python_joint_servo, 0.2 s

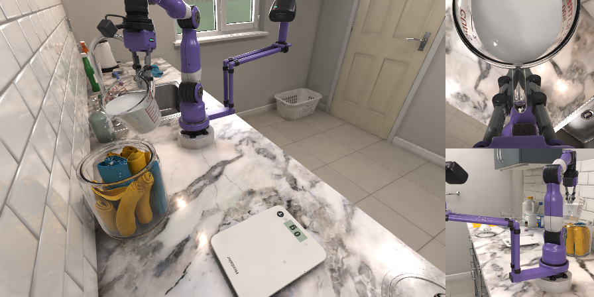R joints 47 -16 92 -2 92 1, 163 -175 317, 14 -15 -98, -73 -68 0, 8. Camera 742 -251 498, -73 37 -58, 47 88 -3
arm.servo_j([0.825, -0.283, 1.607, -0.026, 1.607, 0.020])
arm.gripper.move(0.008)

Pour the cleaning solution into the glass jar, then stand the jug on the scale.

arm.servo_j([0.824, -0.286, 1.594, -0.023, 1.618, 0.018])
arm.gripper.move(0.000)
